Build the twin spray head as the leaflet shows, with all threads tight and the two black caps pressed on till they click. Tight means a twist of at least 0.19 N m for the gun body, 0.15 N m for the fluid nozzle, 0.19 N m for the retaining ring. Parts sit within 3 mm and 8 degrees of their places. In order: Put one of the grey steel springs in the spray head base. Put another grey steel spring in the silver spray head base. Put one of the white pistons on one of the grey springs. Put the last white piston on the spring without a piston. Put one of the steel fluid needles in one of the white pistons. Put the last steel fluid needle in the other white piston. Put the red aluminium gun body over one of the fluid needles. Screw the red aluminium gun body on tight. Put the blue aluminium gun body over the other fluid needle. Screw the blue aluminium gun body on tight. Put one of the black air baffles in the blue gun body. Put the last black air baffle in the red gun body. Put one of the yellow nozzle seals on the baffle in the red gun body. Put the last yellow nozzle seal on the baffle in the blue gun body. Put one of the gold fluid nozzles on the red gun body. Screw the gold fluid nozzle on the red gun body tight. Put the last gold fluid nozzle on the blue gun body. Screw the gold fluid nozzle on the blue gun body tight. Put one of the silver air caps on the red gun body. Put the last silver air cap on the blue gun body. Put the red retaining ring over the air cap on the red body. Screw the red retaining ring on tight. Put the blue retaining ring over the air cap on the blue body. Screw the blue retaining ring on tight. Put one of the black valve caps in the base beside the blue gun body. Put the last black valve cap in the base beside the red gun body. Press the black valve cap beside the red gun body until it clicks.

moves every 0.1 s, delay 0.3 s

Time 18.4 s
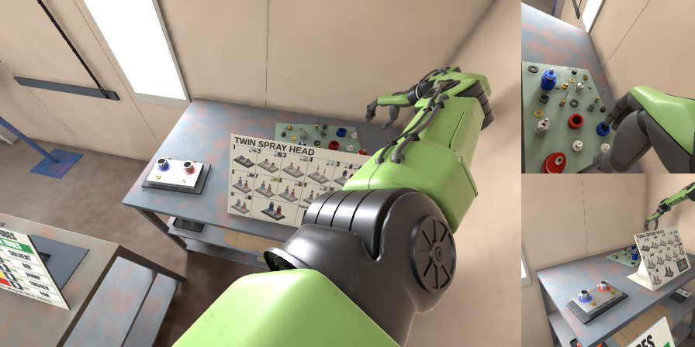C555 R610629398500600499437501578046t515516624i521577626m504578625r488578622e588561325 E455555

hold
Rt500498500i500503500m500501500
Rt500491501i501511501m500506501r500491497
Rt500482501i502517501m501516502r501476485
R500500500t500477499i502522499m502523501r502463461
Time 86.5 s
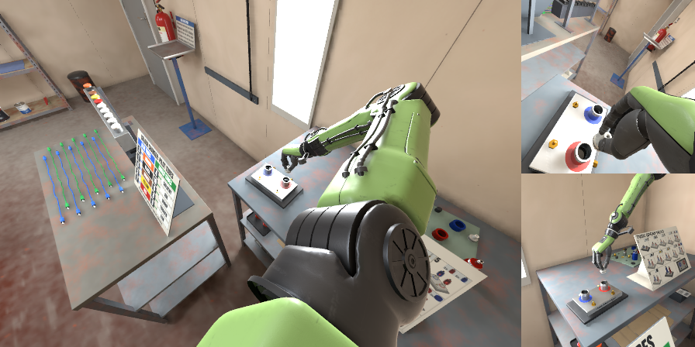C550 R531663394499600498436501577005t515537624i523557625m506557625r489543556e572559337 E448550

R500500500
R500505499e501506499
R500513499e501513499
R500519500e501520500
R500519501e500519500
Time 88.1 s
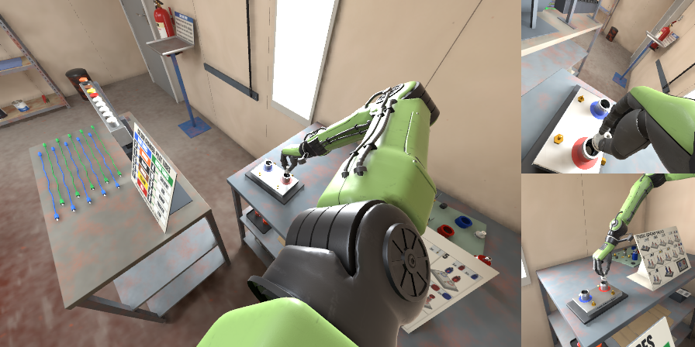C550 R531663393499600497435502576005t515537624i523557625m506557625r489543556e572559337 E448550

hold
R500500500
hold
hold
hold
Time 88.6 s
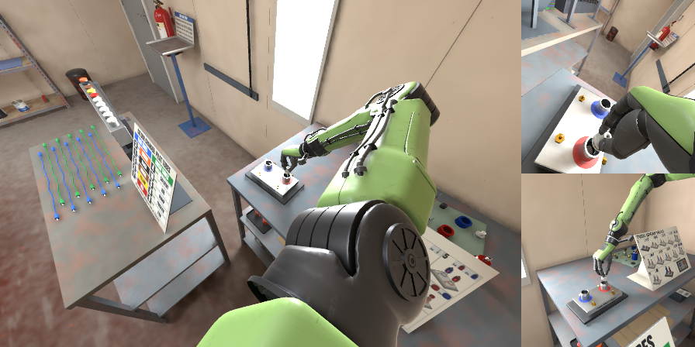C550 R531664393499600497435502576004t515537625i524557625m506557625r489543556e572559337 E448550

hold
R499502500
R499507500e501508500
R499513500e501514500
R500513500e501514500
R500508500e500508500
Rt501508497i499496498
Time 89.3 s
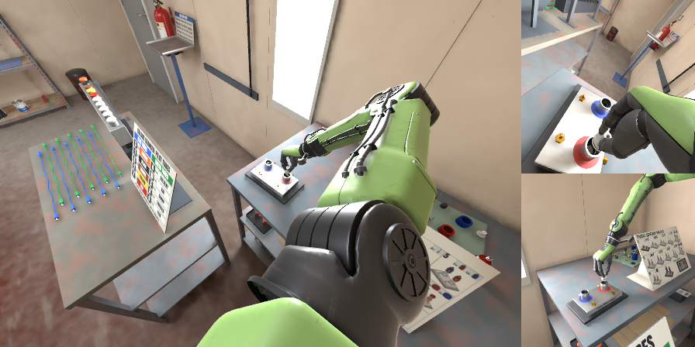C550 R531664393499600497435502576004t514537625i524556625m506557625r489543556e572559337 E448550

hold
hold
hold
hold
R500503500e501504500
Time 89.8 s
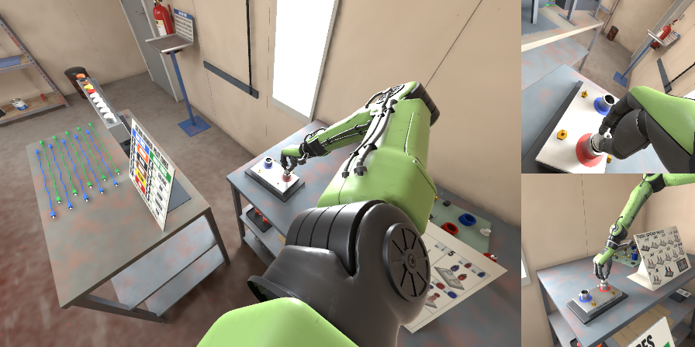C550 R531664393499600497435502576004t515537624i524556625m506557625r489543556e572559337 E448550

R500508500e501509500
R500510500e500511500
R499507500e500507500
hold
hold
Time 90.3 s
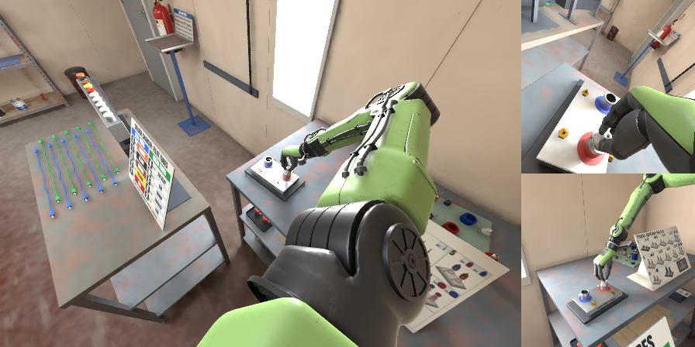C550 R531664393499600497435501576004t515538624i524557625m506557625r489543556e572558337 E448550

R500499500
hold
Rt501506498i499496499
Rt500502499i500498499m500498499
Rt500499500i500501500m500501500
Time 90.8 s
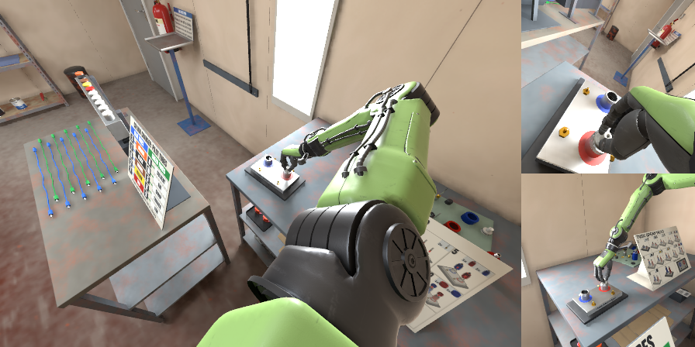C550 R531664393499600497435502576004t515538624i524557625m506557625r489543556e572559337 E448550

Rt500499500i500502500m500502500
Rt500498500i500504500m500504500
Rt500496500i500504500m500504500
Rt500492500i500508500m500508500r500498504
Rt500492500r500499505
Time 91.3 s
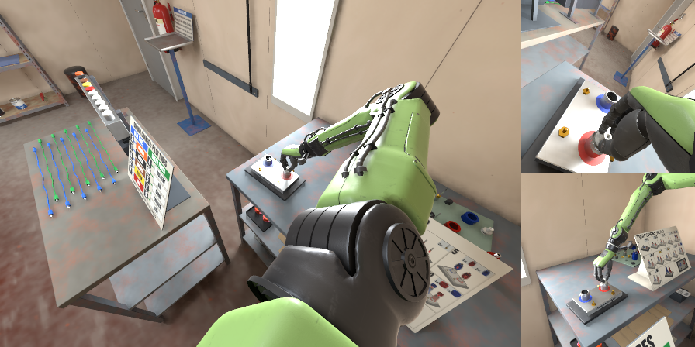C550 R531664393499600497435502576008t515536624i524558625m506559625r489543556e572559337 E448550

Rr501499505
Rr501499505
Rr500499505
Rr500499504
hold
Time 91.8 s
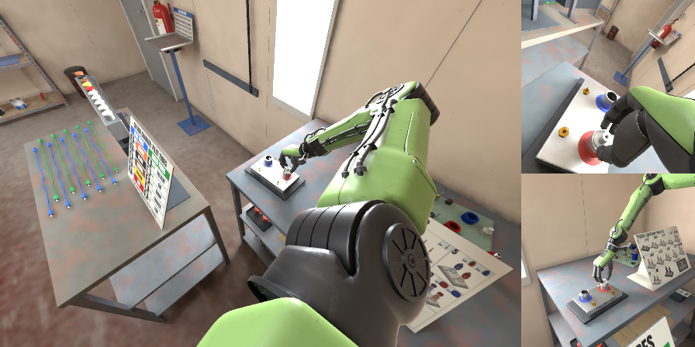C550 R531664393499600497435502576025t515527624i524567625m506567625r490542561e572559337 E448550

hold
R500498500
R500493500e501494499
R500484499e501486500
R500476499e500478500
R500472499e499475501
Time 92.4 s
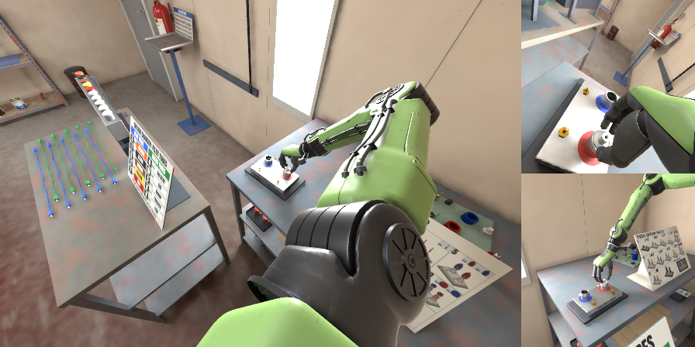C550 R531664393499600497435502576026t515526624i524567625m506568625r490540566e572559337 E448550

R500472499e499476501
R500475499e500477500
R501481498e502481498
hold
hold
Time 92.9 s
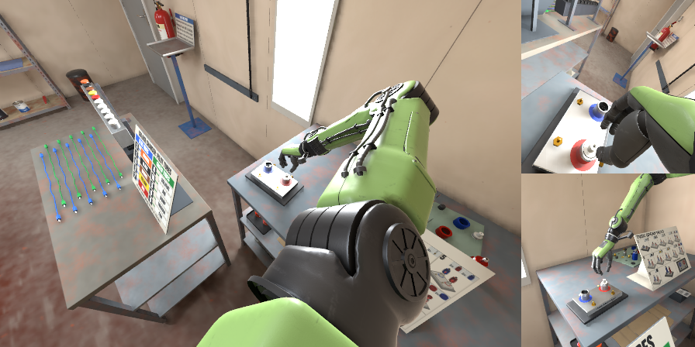C550 R530663394499600497435502576026t515526624i524567625m506568625r490540566e571560337 E448550

hold
R499500501
hold
R500499501
R503497504500501500500
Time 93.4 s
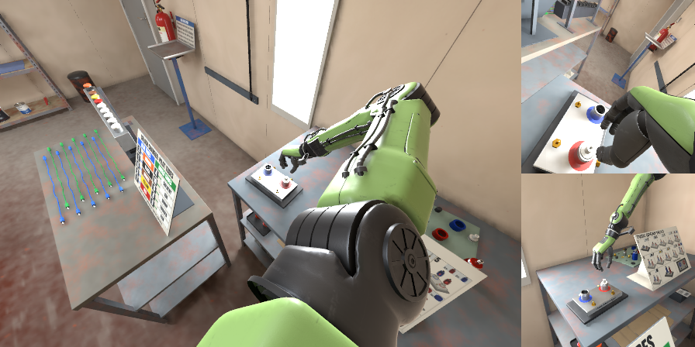C550 R531664393499600497435502576026t515526624i524567625m506568625r490540566e572559337 E448550

R506495510500502500500
R510491518500503499500
R513486524500504499500
R514481530500504499500
R514477533500505499500
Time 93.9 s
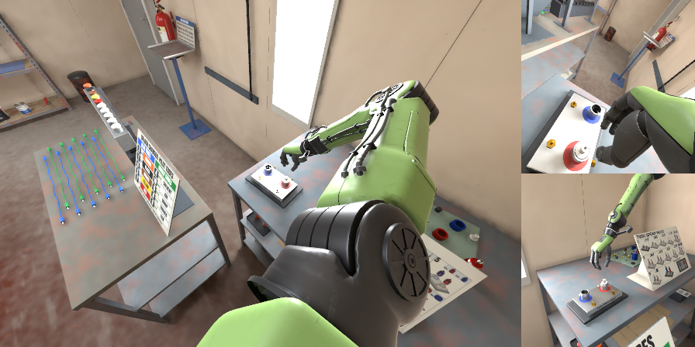C550 R532662396499600497437502577026t515526624i524567625m506568625r490540566e571559337 E448550

R513474534500505499500
R511471533500506499500
R509469532501505499500
R507468531501505499500
R505466529501505499500
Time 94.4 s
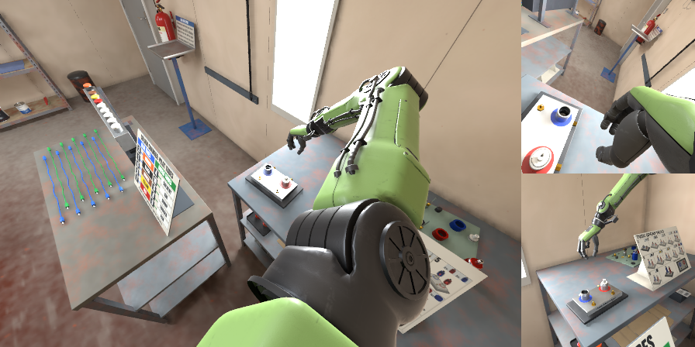C550 R539651412500600497443503582026t515526624i524567625m506568625r490540566e565554341 E448550

R502465528501505500500
R500464526501505500500
R499464525501505500500
R496466521501505500500
R495470517501504500500
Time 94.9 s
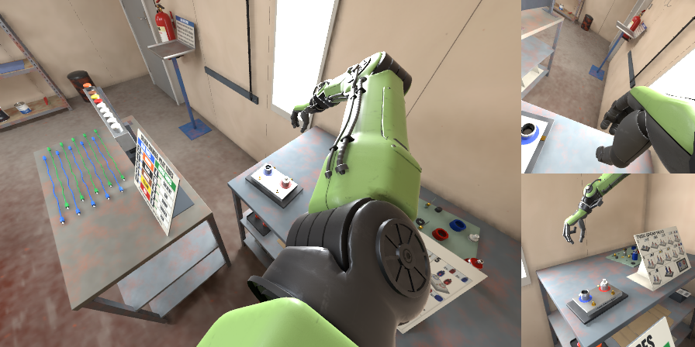C550 R542636426501600498450502587026t515526624i524567625m506568625r490540566e557549345 E448550

R495477512
R497483508501502500500
R499491504
hold
hold
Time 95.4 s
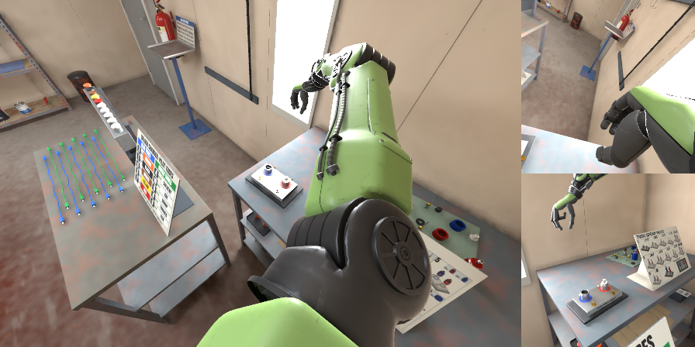C550 R540619437500600499457501590026t515526624i524567625m506568625r490540566e550546347 E448550

hold
B497500496
B489500484
B478501467
R506499497 B467501450
B459502438
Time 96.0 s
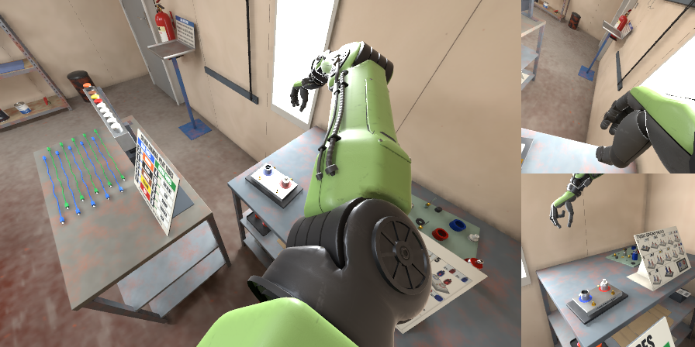C550 R540617437500600499458501591026t515526624i524567625m506568625r490540566e549546347 E448550

R507498496 B454503431
B453503429
B457503437
B464502447
R495499501 B474501461
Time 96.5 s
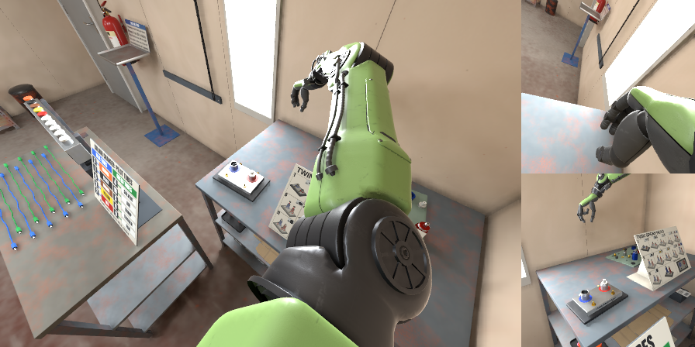C550 R541618437500600499458501591026t515526624i524567625m506568625r490540566e548546347 E448550

R494500502 B485501479
R494501502 B495500490
R493501502 B500500486
R496501502 B501500471
B500500454
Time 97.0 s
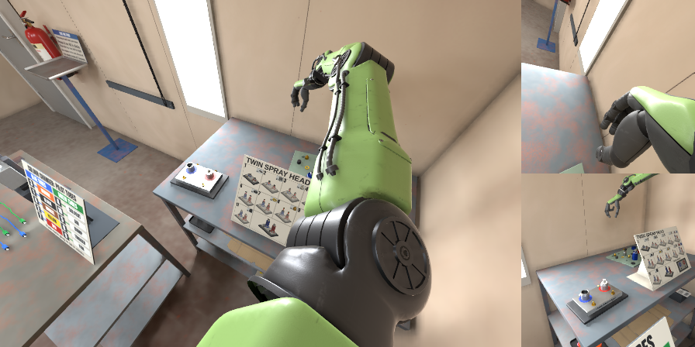C550 R540617438499600500458500591026t515526624i524567625m506568625r490540566e547546348 E448550

R507499498 B500500441
B500500432
B500500427
R498500499 B500500425
B500500427
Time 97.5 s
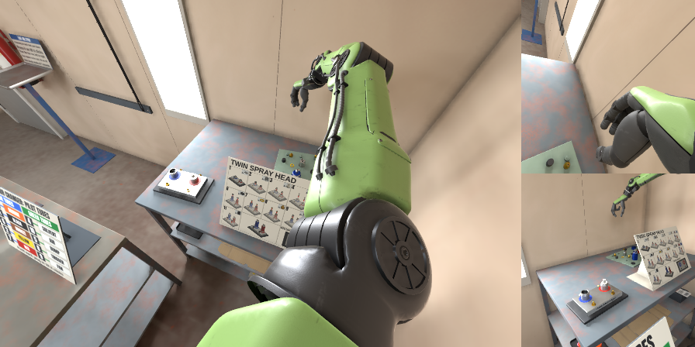C550 R541617438500600499458501591026t515526624i524567625m506568625r490540566e549546347 E448550

B500500432
B500500440
R499499500 B500500451
B500500466
R496499500 B500500483
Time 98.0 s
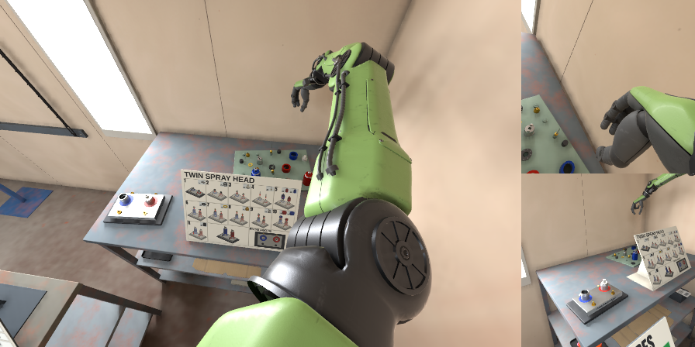C550 R541618437500600499458501591026t515526624i524567625m506568625r490540566e549546347 E448550

R496500500 B505500495
R496500500 B516500501
B526500501
B527500500
B517500500
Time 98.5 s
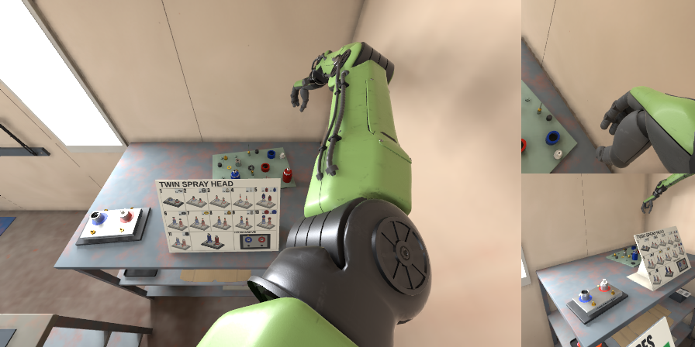C550 R540617438500600500458500591026t515526624i524567625m506568625r490540566e548546348 E448550

hold
hold
hold
hold
hold
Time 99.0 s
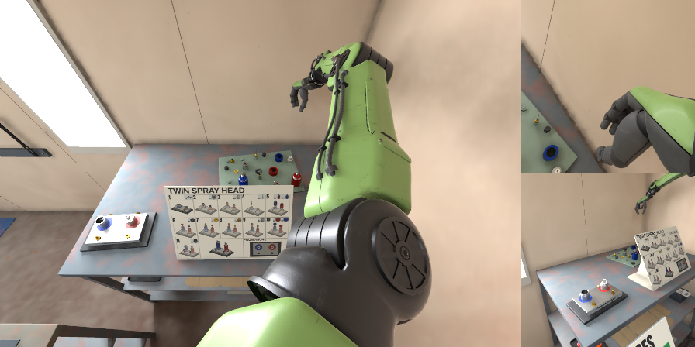C551 R541618437501600499457501591026t515526624i524567625m506568625r490540566e551546346 E448550

hold
hold
hold
R501499498
R498501499
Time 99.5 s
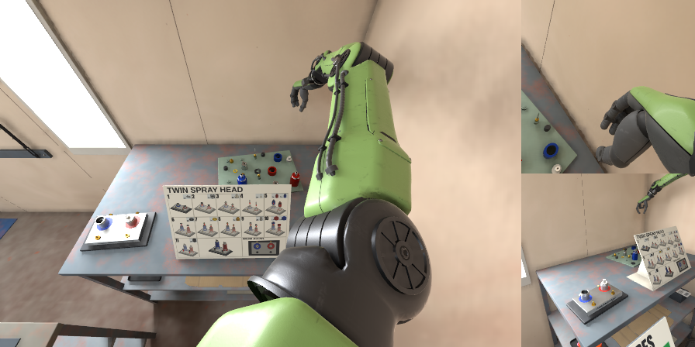C550 R540618437500600499458501591026t515526624i524567625m506568625r490540566e549546347 E448550

R496503500
R497503500
R499502499
R499501498
hold
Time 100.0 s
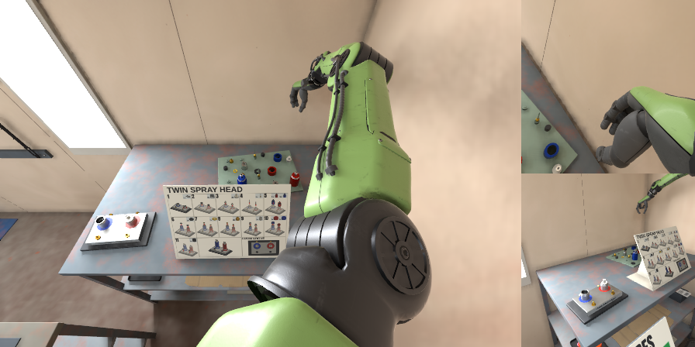C550 R540618437500600499458501591026t515526624i524567625m506568625r490540566e548546348 E448550

R499500499
hold
hold
R500500499
R500502499
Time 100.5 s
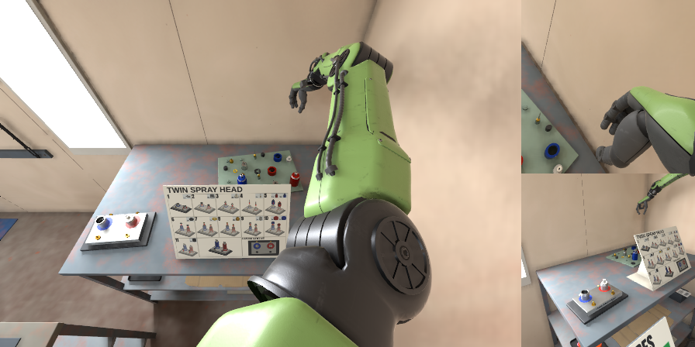C550 R539619437500600499458501591026t515526624i524567625m506568625r490540566e548546348 E448550

R500506499e501507500
R500512500e501513500
R500517500e500519500
R500520501e500520500
R499524500500499500500e501522500
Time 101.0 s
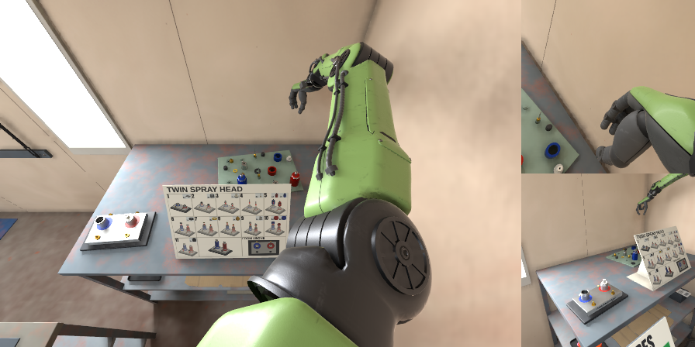C550 R539619437500600499458501591026t515526624i524567625m506568625r490540566e549545348 E448550

R499527500e501523500
R500526500e501524500
R500525501e500523500
R500524501e500523500
R500524501e500523500
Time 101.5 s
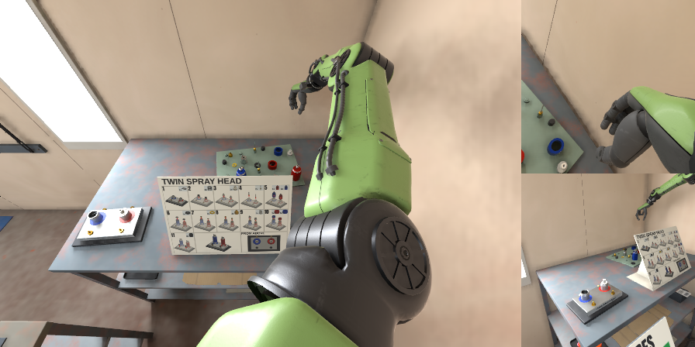C550 R539620437500600500457500590026t515526624i524567625m506568625r490540566e549546348 E448550

R500523501e500523500
R500523501e500523500
R500523501e500523500
R500523501e500523500
R500523501e500523500
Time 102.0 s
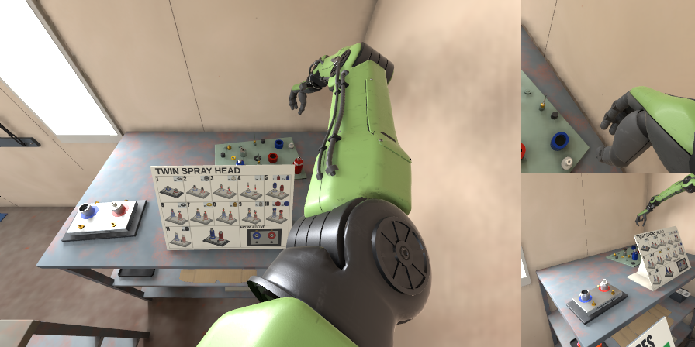C550 R539620437500600500457500590026t515526624i524567625m506568625r490540566e549545348 E448550

R500525500e500523500
R500524500e500523500
R500525501e500523500
R500523501e500523500
R500524501e500523500
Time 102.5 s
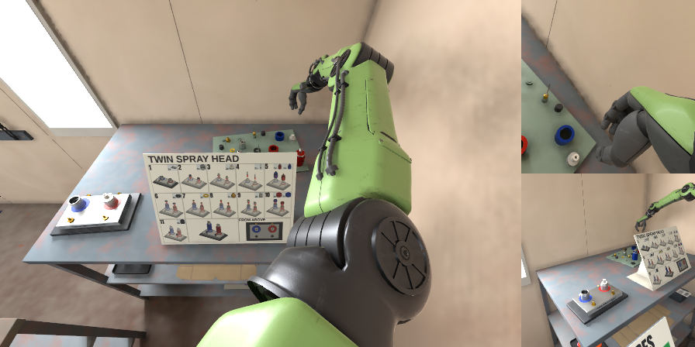C550 R539620437500600500457500590026t515526624i524567625m506568625r490540566e549545348 E448550

R500523501e500523500
R500524501e500523500
R500524501e500523500
R500523500e500523500
R500519500e500523500
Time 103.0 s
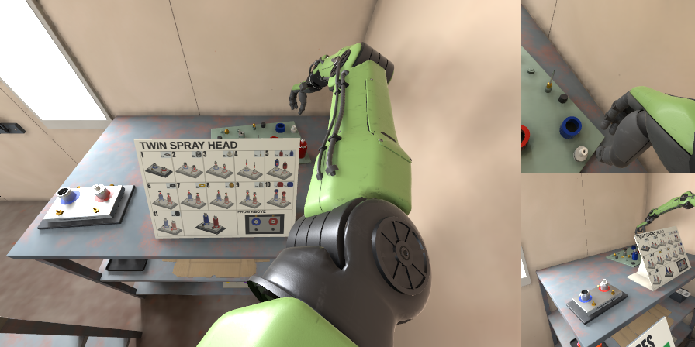C550 R539620437500600500457500590026t515526624i524567625m506568625r490540566e549545348 E448550

R500514501e499518500
R499508500e499511500
R499503500
hold
R500501499
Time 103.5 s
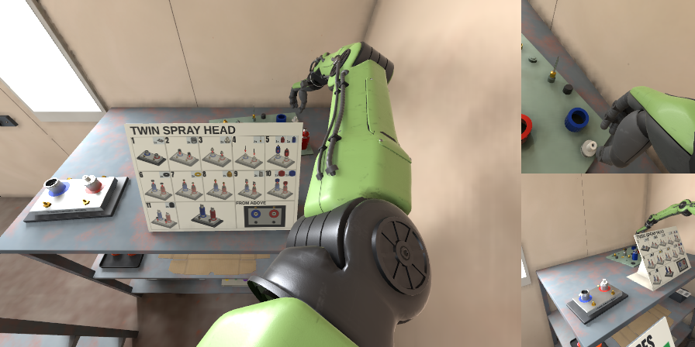C550 R539619437500600499457500590026t515526624i524567625m506568625r490540566e549545347 E448550

hold
hold
hold
R500505500e500506500
R500513500e500514500
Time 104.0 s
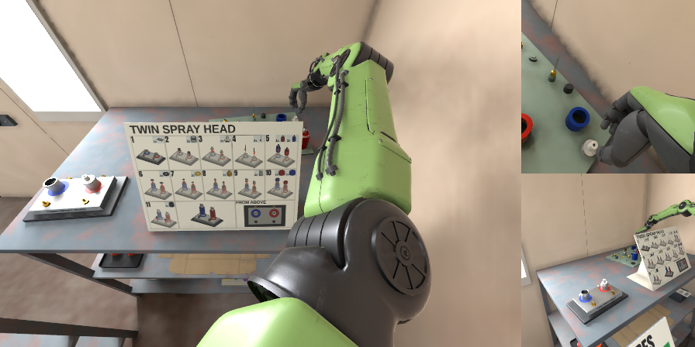C550 R539619437500600499457500590026t515526624i524567625m506568625r490540566e549546348 E448550

R500521500e500521500
R500524501e500523500
R500522500e500522500
R500515500e500516500
hold
hold
